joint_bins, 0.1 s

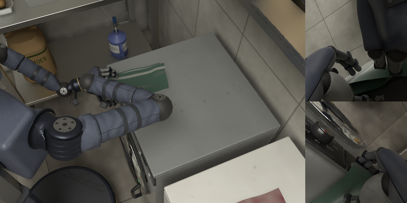R joints 69 38 -97 122 43 -89 -52, 455 -165 1, 73 -46 -51, -33 41 -85, 50, tips 15 17 124, 24 87 125, 6 77 126, -10 40 66, -21 39 60. L joints 64 21 -118 91 -67 -54 147, 524 -96 -2, 53 -66 -53, -46 30 -83, 46, tips 15 -12 124, 23 -73 125, 7 -72 125, -10 -41 66, -21 -40 59. Torso joints 687. Camera -197 -629 1136, 50 23 -84, 39 -92 -2

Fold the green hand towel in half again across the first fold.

128 128 128 129 128 127 128 128 128 129 128 128 128 128 128 128 128 128 128 128 128 128 128 128 129 128 130 128 128 127 113 128 128 128 128 129 128 128 129 128 128 128 128 128 128 128 128
